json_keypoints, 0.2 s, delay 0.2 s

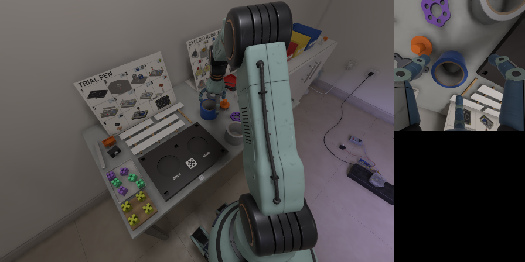R 456 -295 126, 0 0 -100, 1 100 0, 121, tips 0 -69 147, 60 34 147, -60 34 147. Base. Camera 30 163 710, 47 -38 -80, -63 -78 0
{"arm": {"points": [456.8, -294.7, 246.1, 456.0, -365.3, 126.0, 456.8, -223.9, 126.2], "thumb": [0.0, -68.8, 146.5], "index": [59.5, 34.0, 146.6], "middle": [-59.5, 34.1, 146.9]}, "base": [0.0, 0.0, 0.000]}

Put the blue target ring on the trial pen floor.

{"arm": {"points": [495.4, -303.7, 231.8, 494.9, -374.5, 111.8, 495.8, -232.6, 111.9], "thumb": [0.0, -69.1, 146.9], "index": [59.9, 34.1, 146.6], "middle": [-60.0, 34.1, 147.1]}}
